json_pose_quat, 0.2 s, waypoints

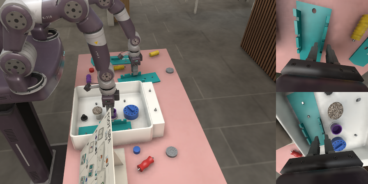R 351 -167 902, 1 0 -100, 8 100 0, 20. L 506 229 828, 0 0 -100, -15 99 0, 30. Base. Camera 383 -887 1637, 10 75 -66, 99 -13 0
{"right": {"position": [0.351, -0.167, 0.902], "rotation": [0.003, 0.040, 0.999, -0.001], "gripper": 0.020}, "left": {"position": [0.506, 0.229, 0.828], "rotation": [0.000, 0.075, -0.997, -0.002], "gripper": 0.030}, "base": [0.000, 0.000, 0.000]}

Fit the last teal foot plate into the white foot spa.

{"right": {"position": [0.360, -0.169, 0.913], "rotation": [0.002, 0.042, 0.999, -0.001]}, "left": {"position": [0.507, 0.228, 0.825]}, "base": [-0.001, 0.000, 0.000]}
